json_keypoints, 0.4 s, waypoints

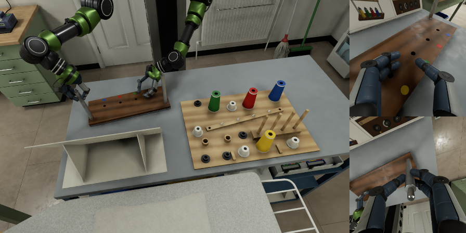R 541 -491 182, 0 -1 -100, -30 -95 1, 5, tips 0 -11 145, 12 13 145, -12 10 146. L 447 -237 44, 56 -66 -50, -76 -65 0, 31, tips 0 24 145, 12 -23 147, -12 -23 146. Base. Camera 1207 -209 813, -59 10 -80, 21 98 -4
{"right": {"points": [541.8, -489.6, 302.5, 545.3, -478.7, 182.4, 537.7, -502.7, 182.6], "thumb": [0.0, -10.6, 144.8], "index": [11.5, 12.7, 145.2], "middle": [-11.5, 10.4, 145.6]}, "left": {"points": [379.2, -158.2, 104.1, 427.5, -253.6, 44.0, 466.0, -220.8, 44.1], "thumb": [0.0, 24.4, 145.2], "index": [11.5, -23.4, 146.5], "middle": [-11.5, -23.1, 146.3]}, "base": [0.0, 0.0, 0.000]}

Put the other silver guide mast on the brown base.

{"right": {"points": [542.6, -489.3, 299.1, 545.3, -480.8, 179.0, 539.3, -499.9, 179.2], "thumb": [0.0, 9.5, 134.8], "index": [11.5, -6.3, 136.0], "middle": [-11.5, -7.7, 137.2]}, "left": {"points": [380.0, -157.2, 100.9, 426.3, -253.8, 40.4, 467.8, -218.5, 40.2], "thumb": [0.0, 24.6, 145.2], "index": [11.5, -23.3, 146.6], "middle": [-11.5, -31.8, 148.5]}, "base": [0.1, 0.1, 0.000]}
